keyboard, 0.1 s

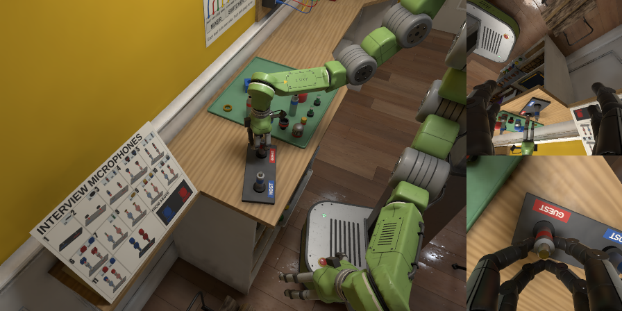R 90 868 799, 0 100 0, 28 0 -96, 18, tips 18 -17 146, 18 17 146, -18 5 145, -18 -4 145. L 193 765 295, -18 87 47, -94 0 -35, 126, tips 18 74 147, 18 -74 147, -18 -74 147, -18 74 147. Base. Camera 946, 0 76 65, 100 0 0

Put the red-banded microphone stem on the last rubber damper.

R> w1 e4 x15
